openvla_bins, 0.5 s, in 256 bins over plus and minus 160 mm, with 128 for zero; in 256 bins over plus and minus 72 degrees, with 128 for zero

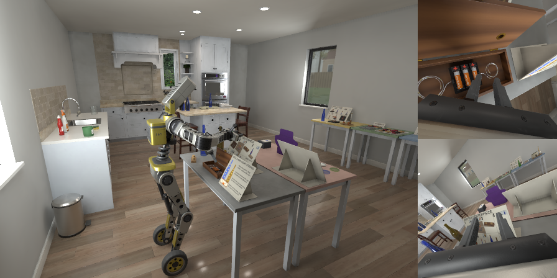R 225 -41 1618, 65 -10 75, 69 48 -54, 39. L 58 186 1853, 47 88 -7, -5 -5 -100, 27. Base. Camera 777, 0 -96 -26

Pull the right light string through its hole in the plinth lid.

108 205 196 115 135 160 62 118 110 123 113 178 96 75 128 128 128
